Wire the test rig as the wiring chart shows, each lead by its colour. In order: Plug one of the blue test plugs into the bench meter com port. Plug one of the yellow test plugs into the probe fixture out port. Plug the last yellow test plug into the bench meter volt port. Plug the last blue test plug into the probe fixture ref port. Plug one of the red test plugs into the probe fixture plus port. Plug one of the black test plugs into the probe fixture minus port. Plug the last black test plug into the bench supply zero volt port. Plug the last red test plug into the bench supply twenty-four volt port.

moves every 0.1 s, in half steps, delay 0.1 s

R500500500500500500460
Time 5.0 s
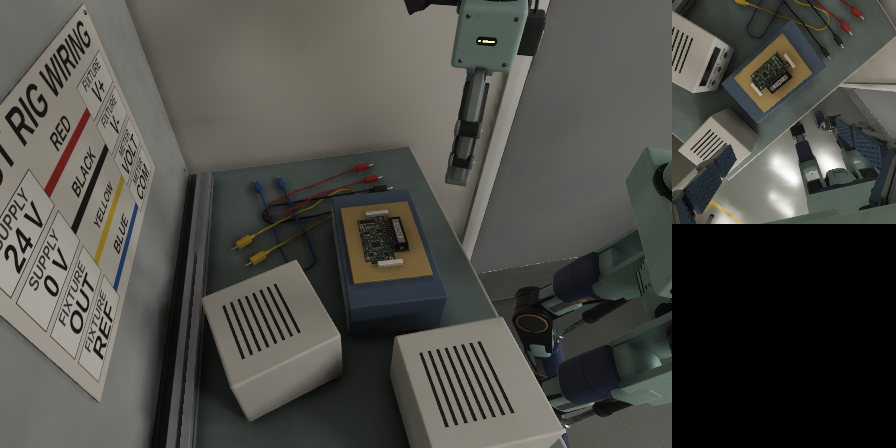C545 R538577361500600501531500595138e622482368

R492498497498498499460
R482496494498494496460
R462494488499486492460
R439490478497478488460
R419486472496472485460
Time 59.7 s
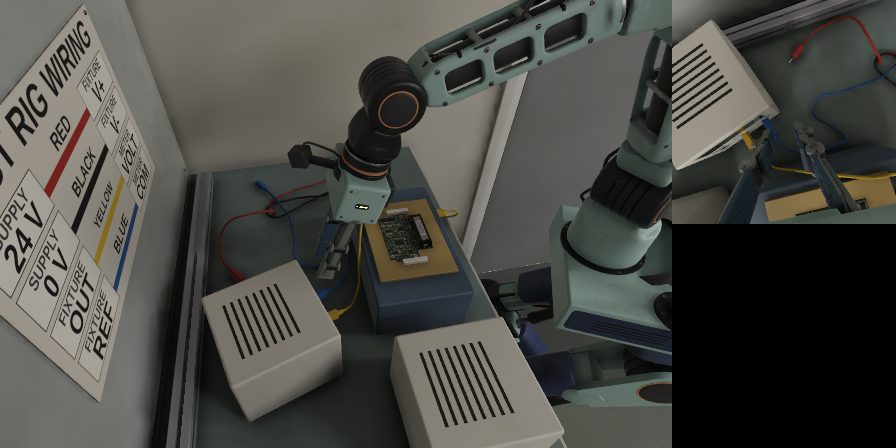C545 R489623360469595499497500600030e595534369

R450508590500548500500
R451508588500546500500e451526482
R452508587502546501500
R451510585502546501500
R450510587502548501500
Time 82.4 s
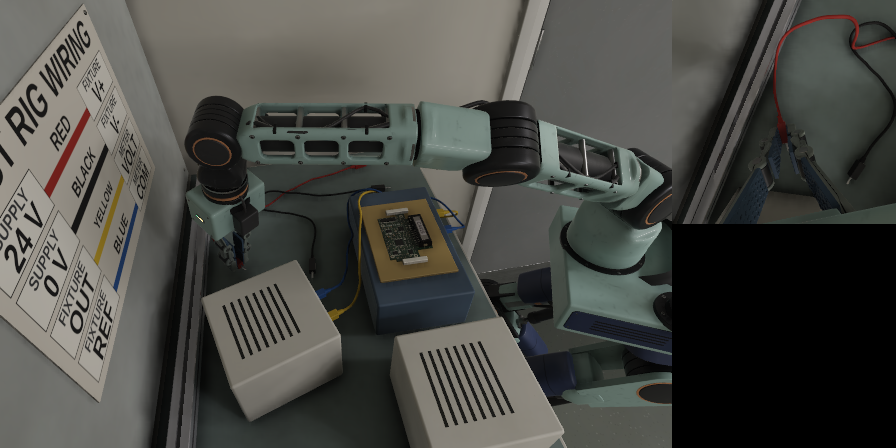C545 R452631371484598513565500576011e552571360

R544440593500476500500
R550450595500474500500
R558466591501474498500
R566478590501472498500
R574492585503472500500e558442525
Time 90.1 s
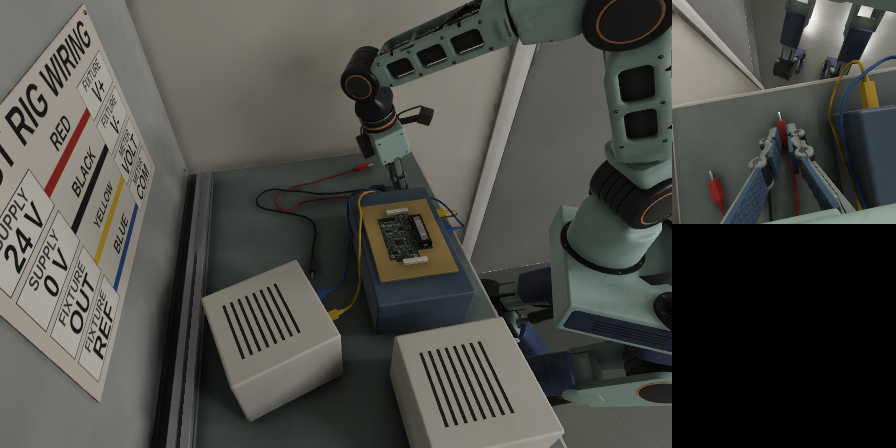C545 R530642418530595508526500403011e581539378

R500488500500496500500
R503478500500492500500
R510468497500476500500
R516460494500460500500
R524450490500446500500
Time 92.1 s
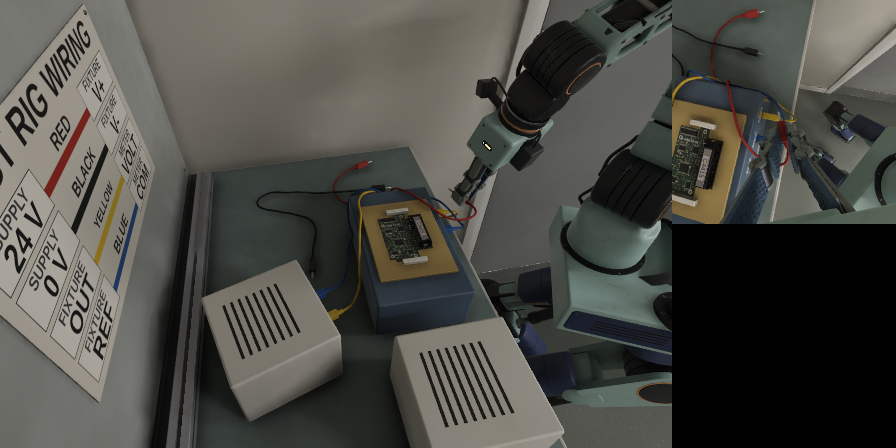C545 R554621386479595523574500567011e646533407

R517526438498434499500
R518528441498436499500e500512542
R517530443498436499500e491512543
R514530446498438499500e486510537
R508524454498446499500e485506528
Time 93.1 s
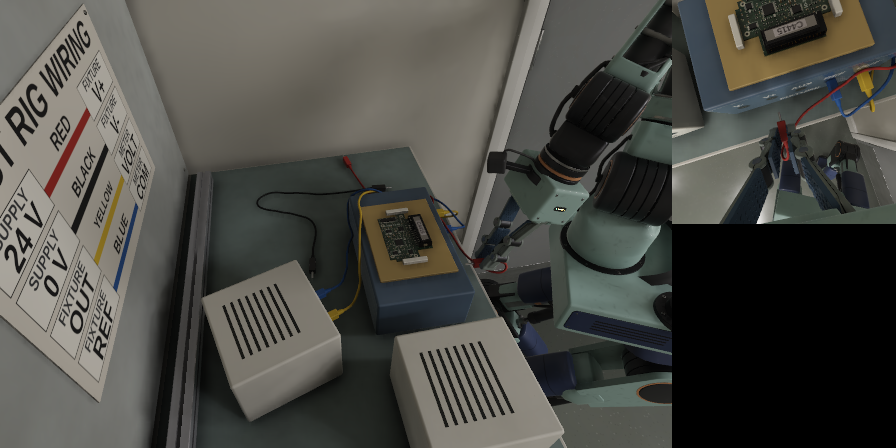C545 R559633362470595496486500599011e641536420

hold
R497500500
hold
hold
hold
R496498499500498500500
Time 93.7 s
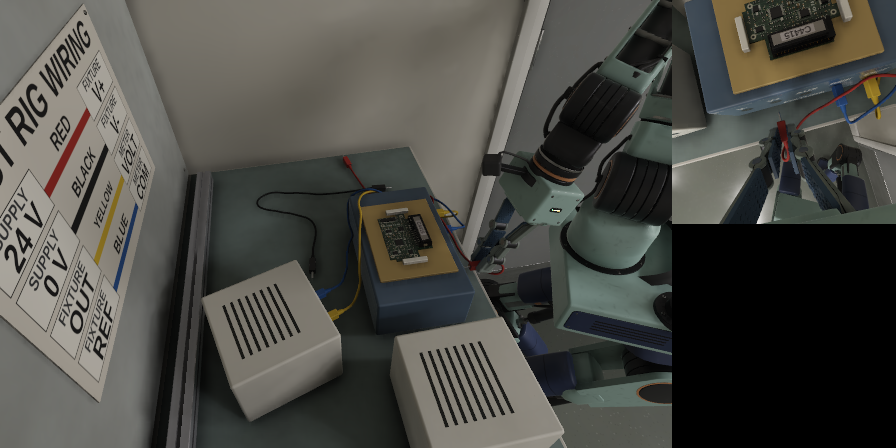C545 R558633361470595495486500599011e640536419

R490498500
R486498499
R487498498501500498500
R487500498
R487500498
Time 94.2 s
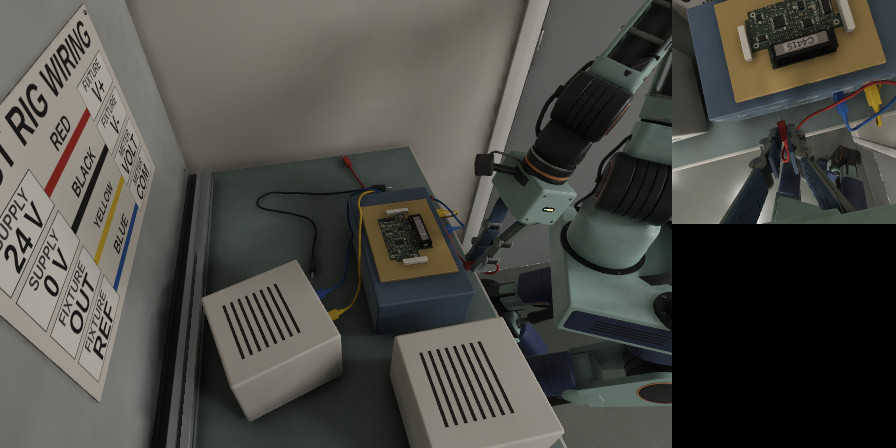C545 R555633361471595495485500599011e639535417

R487500498
R487500498
R488498499500500503500
R493498500
hold
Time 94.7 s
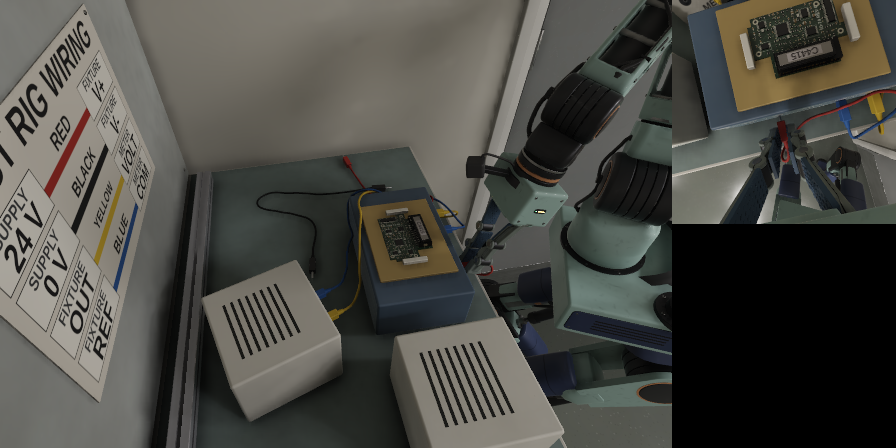C545 R552633361471596496484500599011e636533414

hold
hold
R497498500
hold
R490500500499500504500
R483502500498500506500
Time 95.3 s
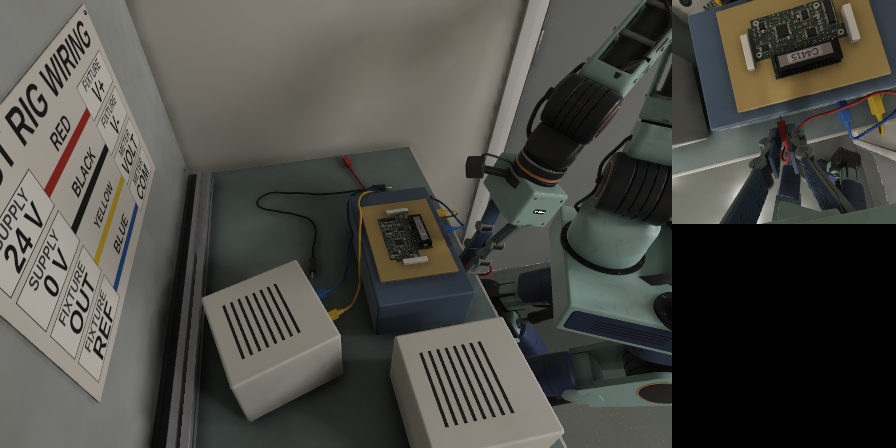C545 R552633361470595495484500599011e636533414

R477502498
R475500497499502504500
R480500498
hold
R488500499499500504500
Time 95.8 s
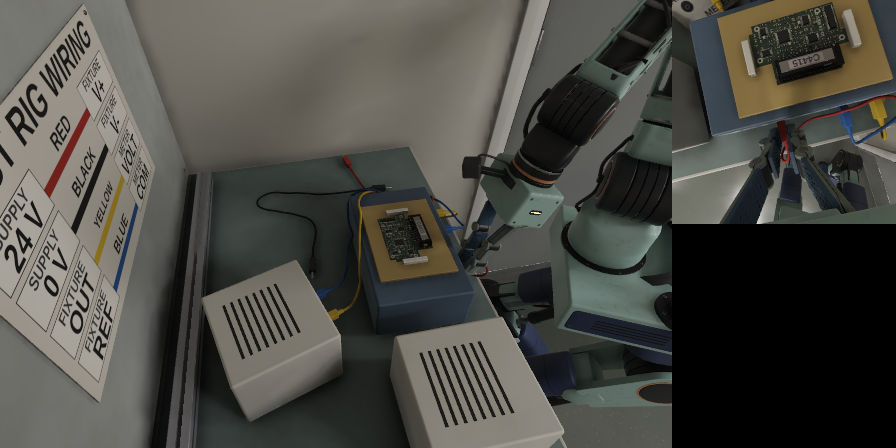C545 R550633361470595495485500599011e635533413

R494500501500500503500e499502509
R499500502500500500500
R502500501
R503500502
hold
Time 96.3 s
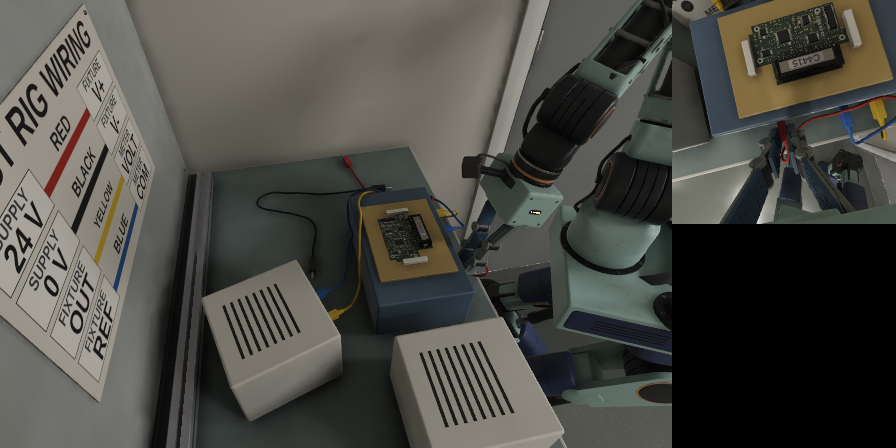C545 R550633361470595495485500599011e635533414

hold
R503500502501500498515
hold
hold
hold
hold
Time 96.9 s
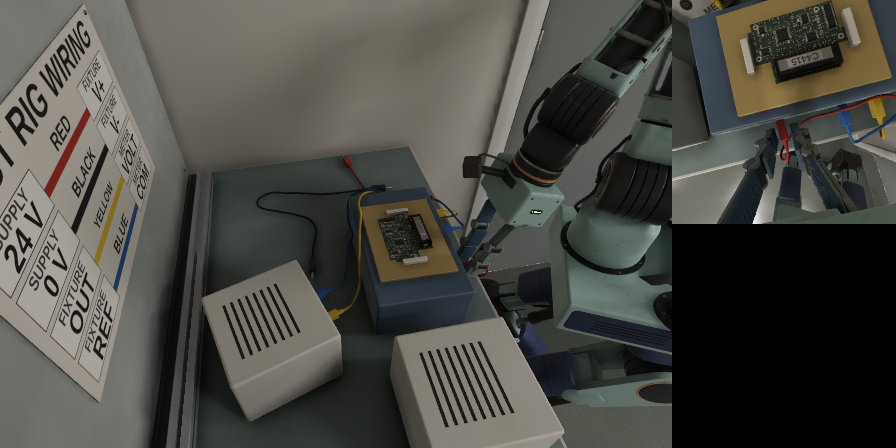C545 R551633361470595495485500599026e635533414

hold
R501494498
R504482501
R505466504500494500500
R498448506500480500500
R484436508500468500504
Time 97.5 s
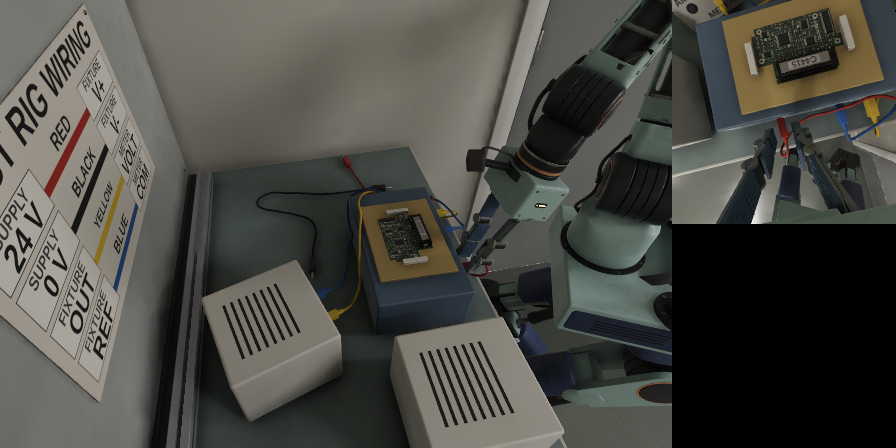C545 R552629361470595495483500599026e637534417

R466428510500460500500e481516540
R445432512500456500500
R424444509500454500500
R409462506500456500500e429490486
R400482502500458503500e416490479
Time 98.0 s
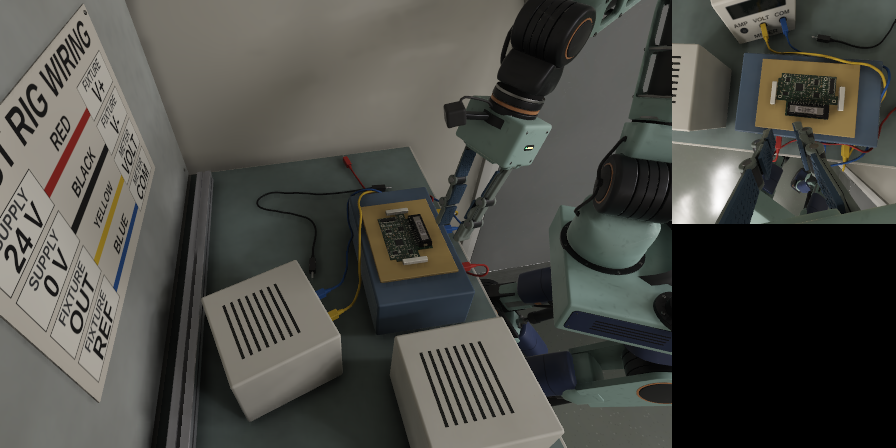C545 R537610364475595483444501583030e625536423

R400496502500458503500e413494477
R404504503500460503500e411502480
R407508507500458503500
R411514510499454504500
R413524518498450503500
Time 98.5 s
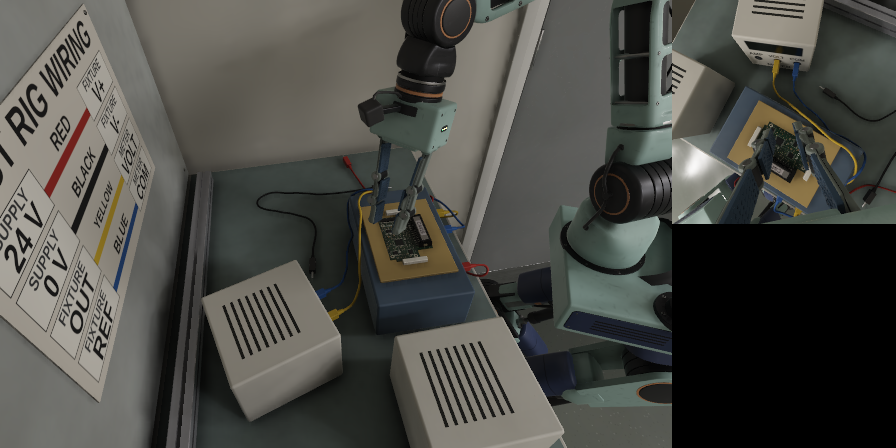C545 R511610365484595475416501554030e598540423

R421536524499450502500
R426546531500450503500
R431556531500452503500
R436560530500456503500
R449556523500464503500
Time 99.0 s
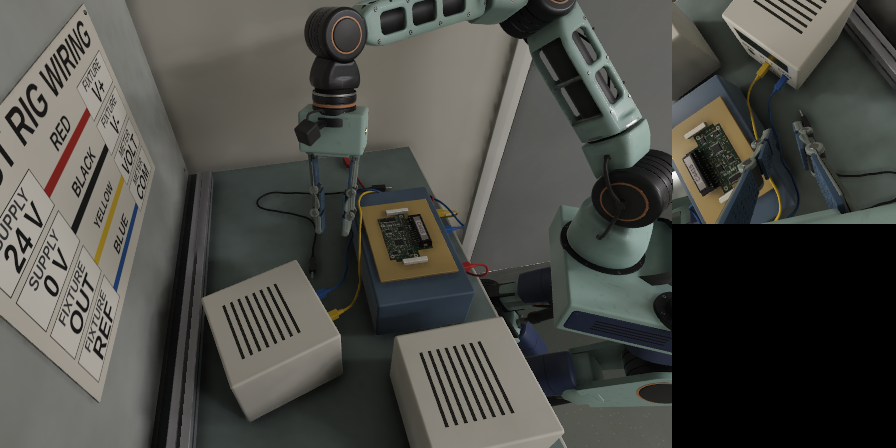C545 R491622373498595469400501510030e570562429

R467546515500474503500
R480532508500484503500
R489522502500492500500
R496512499500496500500
R497508500
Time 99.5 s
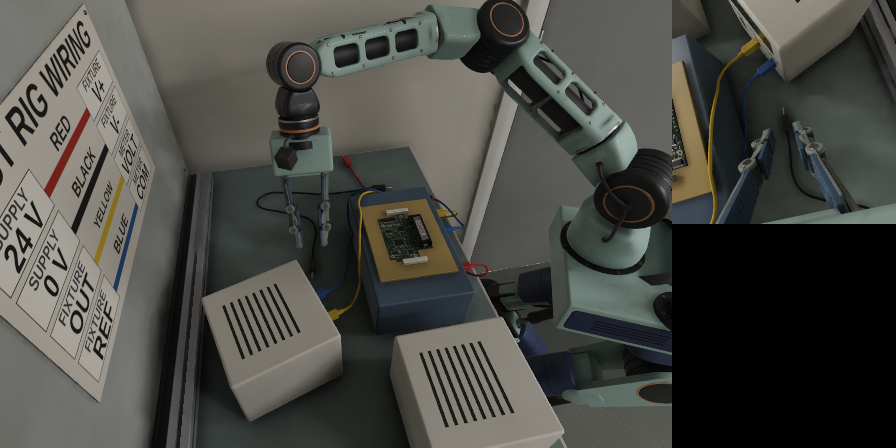C545 R484632376504595469400501491030e563570429

R500502500
hold
hold
hold
R500506500500506500500
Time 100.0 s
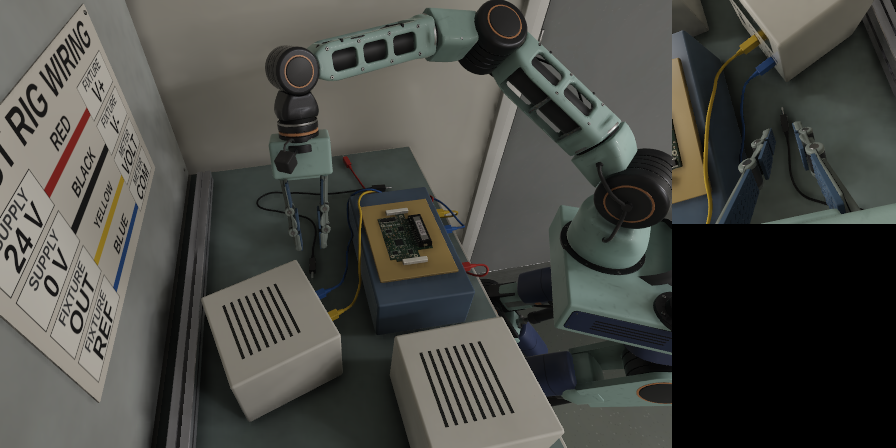C545 R483632376503595469400500491030e563570429

R501516498500512500500
R502530494500512500500
R500540490500508500500
R500536490500504500500
R501524491
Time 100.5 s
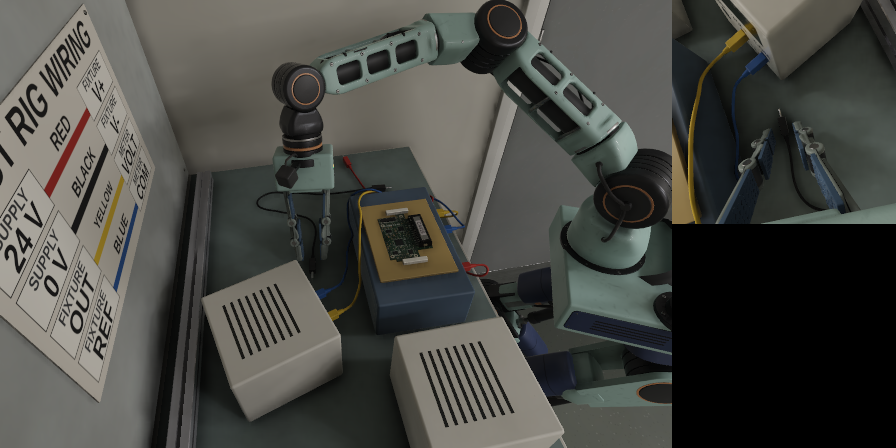C545 R483640374501595469400500499030e563571431

R501512496
R500508497
hold
hold
R499500502500500500470
hold
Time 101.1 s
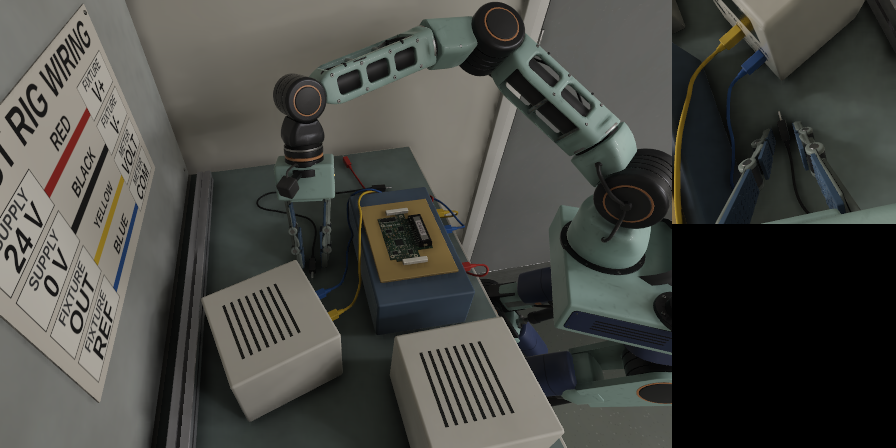C545 R484642373501595469400500499030e563571431

R500500500
hold
hold
hold
R500498500
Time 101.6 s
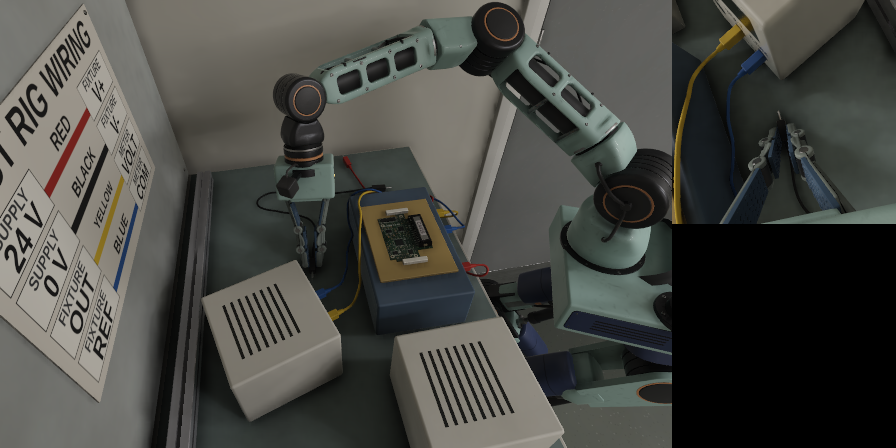C545 R484642373501595469400500499011e563571431

R500488503500502500500
R501474506499504502500
R503456520500508500500
R507442535500514500500
R515434555500520500500e546460511
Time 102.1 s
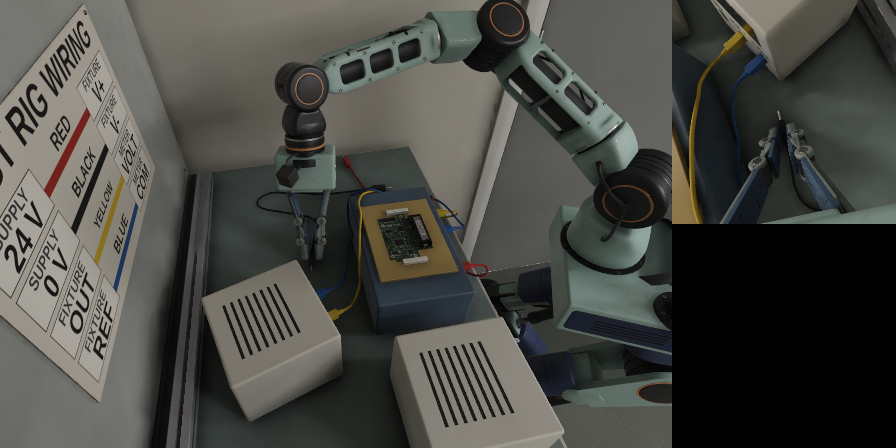C545 R484635376499595469400500504011e567567432

R522430572500524500500
R533436578500526500500
R544448579500528497500
R558462577500530497500
R572474571501532498500
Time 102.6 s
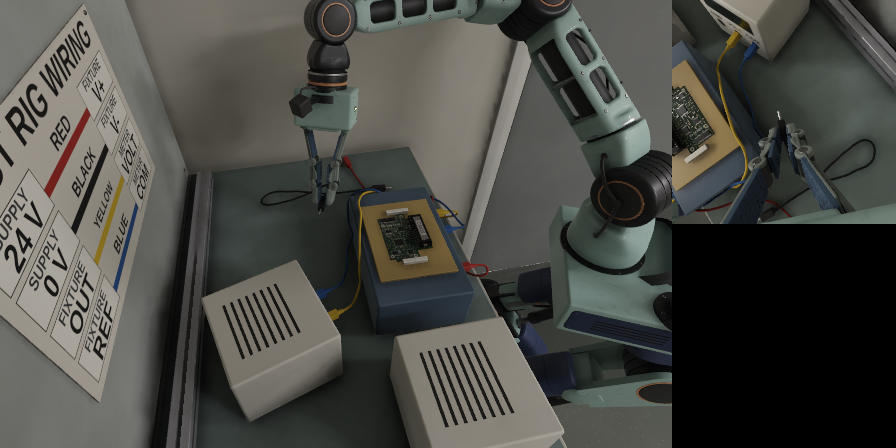C545 R493618396491595470404500528011e587556438

R584486561501532498500
R593494545498532499500
R601500528498532499500
R605502512500532497500
R603504490500532497500
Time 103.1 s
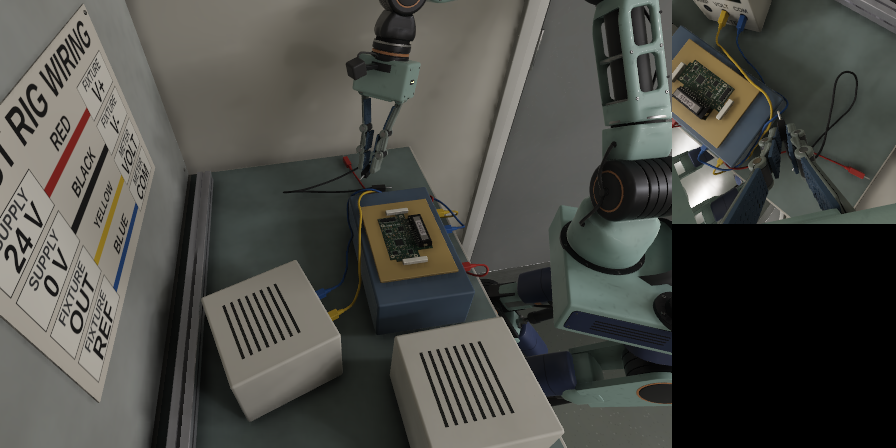C545 R515616409482595474416499554011e615546438

R602502475500532497500
R596502459500532497500
R589502446498532496500e593500466
R577504430498532496500e576506473
R567504418500532497500e561504473
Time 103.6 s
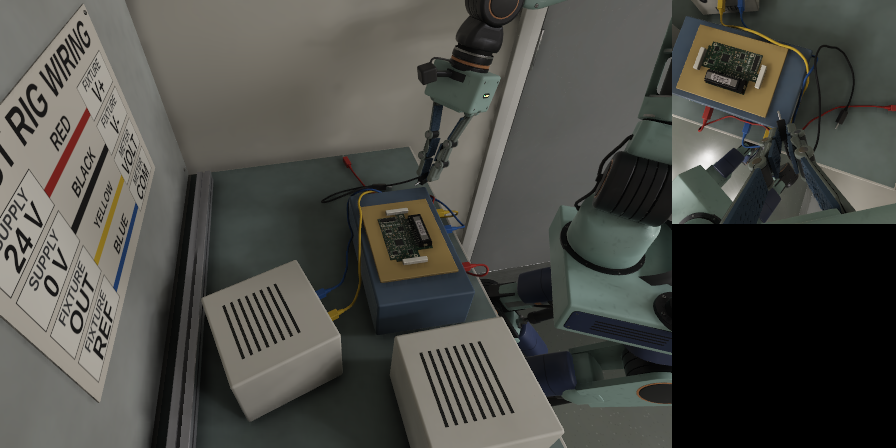C545 R544617398474595482440499580011e650540424

R551506409498532499500e541500470
R544508401498530499500e527496470
R536514398498528499500e511490468
R532520397497526498500
R526532403496526499500
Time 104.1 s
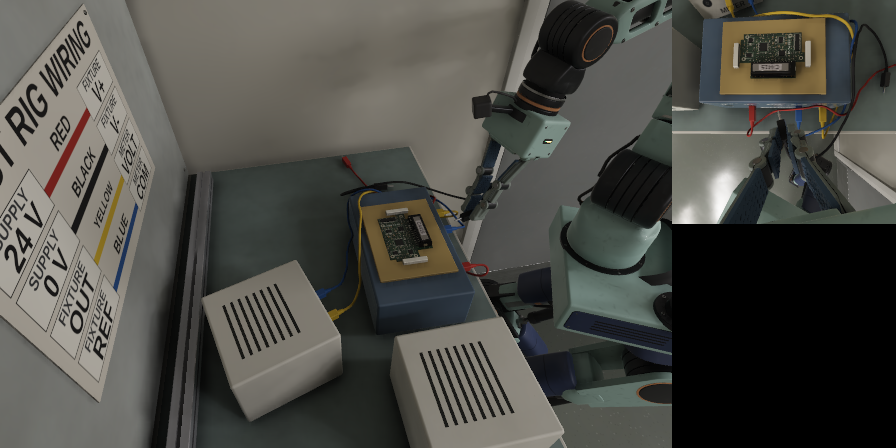C545 R557620373471595491465498594011e656538414

R522542412497524500500
R517544428497518500500
R509538443497514500500
R500528458497510500500
R491518471497504500500
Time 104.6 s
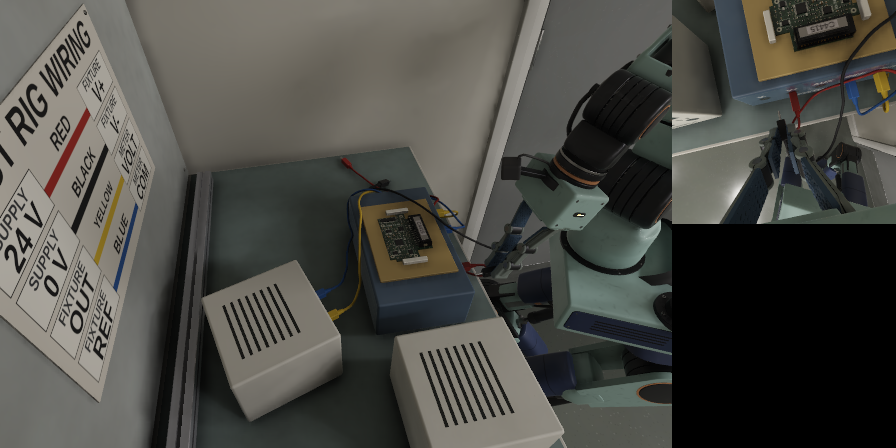C545 R561631354470595496483499599011e650533404

R489508485
R490500493
R494498498
hold
hold
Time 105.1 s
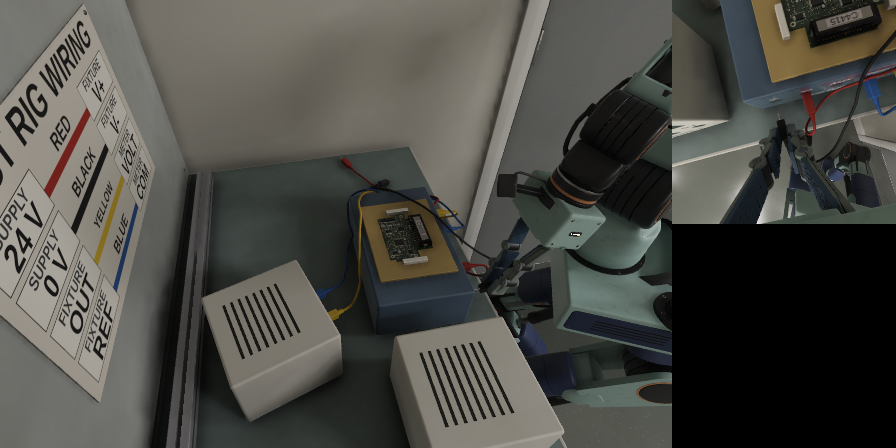C545 R559633350470595495485500599011e646531401

R496498499500502500500
R490496500
R488498499
R488498499
R487498498
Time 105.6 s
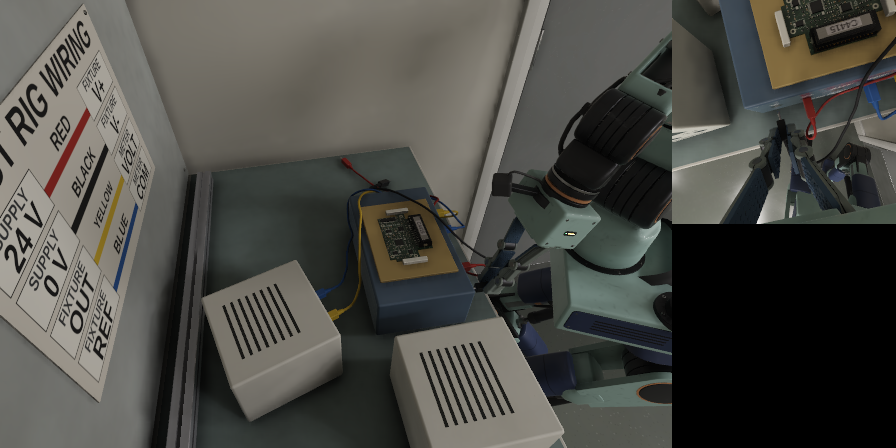C545 R557633350470595496486500599011e644531399

R486500499
R486502499
R487500498
hold
R493500500
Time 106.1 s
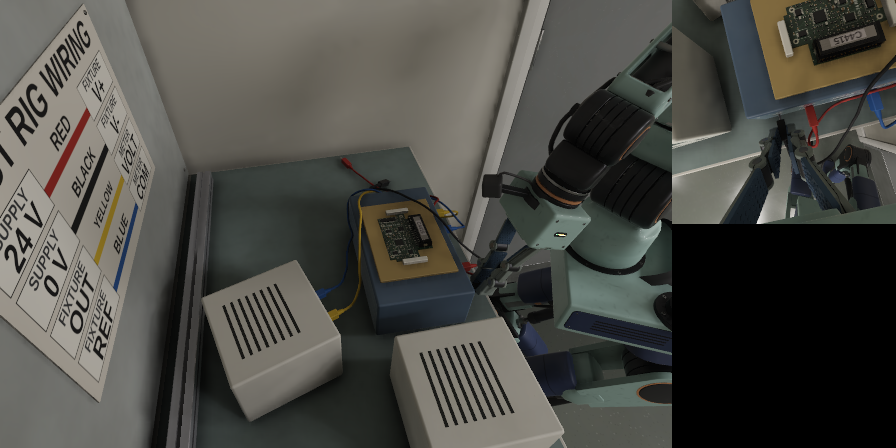C545 R554633350470595496486500599011e642530397

hold
hold
R490500500499502504500
R481502499500502507500
R477502498
R475500497499500504500
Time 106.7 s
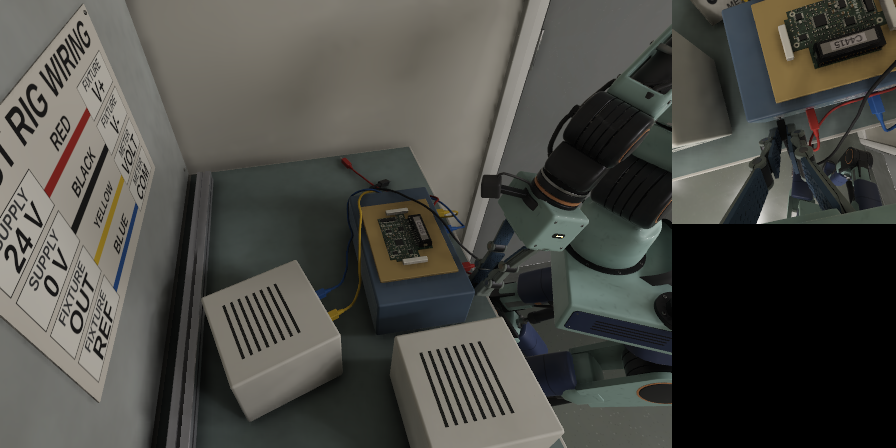C545 R553633349468595496486500599011e641530396

R481500499
R483500500
R490500500
R497500500500500503500
R500500500500500500500
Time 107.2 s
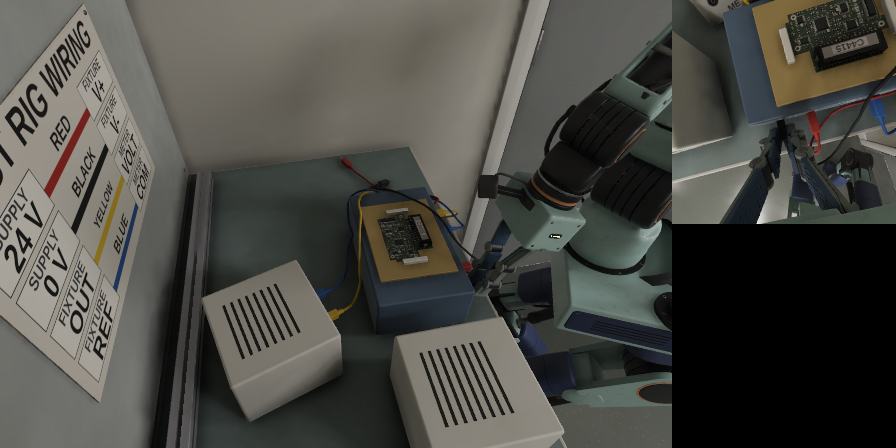C545 R552633349468595495486500599011e641530396

R503500502
hold
R503500502501502498500
hold
hold
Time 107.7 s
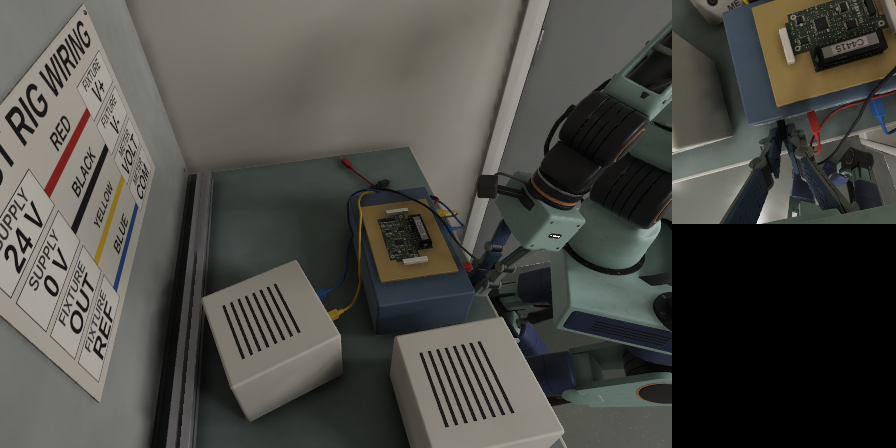C545 R552633349469595495486500599011e641530397

R503500502500500500515
hold
hold
hold
R501498498
